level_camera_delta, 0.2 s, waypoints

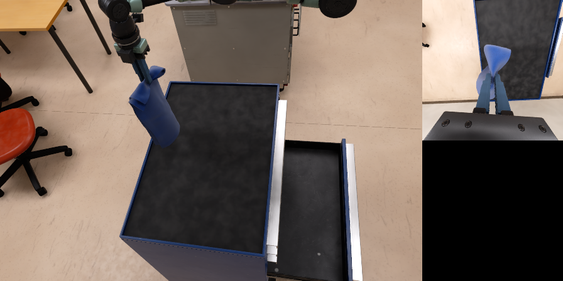R -296 679 710, 0 100 0, 95 0 -32, 8. Camera 1971, -12 82 57, 99 15 0

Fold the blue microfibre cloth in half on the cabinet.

R500500500500500500497
